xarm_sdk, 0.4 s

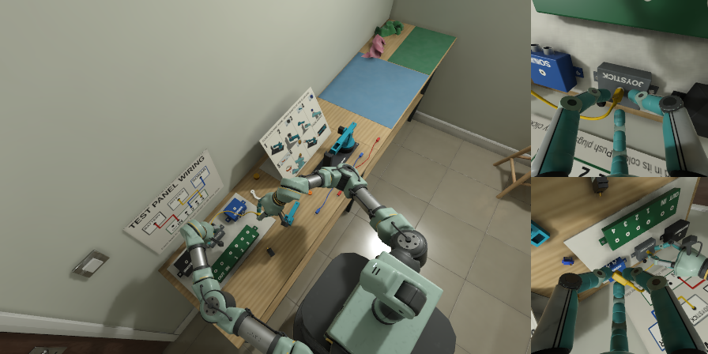R 547 -65 1015, 41 35 -85, 64 55 53, 16, tips 0 -21 147, 13 6 149, -12 6 149. L 711 122 895, 22 -23 -95, -62 72 -32, 30, tips 0 23 146, 20 -12 147, -20 -11 147. Base. Camera 142 212 2069, 41 -34 -85, -75 -65 -10
right.set_servo_cartesian([546.8, -64.9, 1014.6, 147.8, 0.0, 130.4])
right.set_gripper_position(98)
right.move_thumb(0.0, -20.7, 146.5)
right.move_index(12.7, 6.1, 148.8)
right.move_middle(-12.4, 6.2, 148.8)
left.set_servo_cartesian([710.7, 121.6, 894.8, -161.4, 1.2, -139.1])
left.set_gripper_position(182)
left.move_thumb(0.0, 23.1, 146.4)
left.move_index(20.2, -11.6, 146.9)
left.move_middle(-20.3, -11.4, 147.2)
base.move(0.0, 0.0, 0.0)

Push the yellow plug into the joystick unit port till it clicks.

right.set_gripper_position(7)
right.move_thumb(0.0, -20.8, 146.6)
right.move_index(8.3, 5.3, 147.0)
right.move_middle(-8.2, 5.9, 147.3)
left.set_servo_cartesian([710.6, 122.0, 896.8, -160.0, 0.5, -137.5])
left.set_gripper_position(183)
left.move_thumb(0.0, 23.8, 146.1)
left.move_index(19.9, -11.8, 146.9)
left.move_middle(-20.7, -11.7, 147.2)
base.move(0.1, 0.1, 0.0)
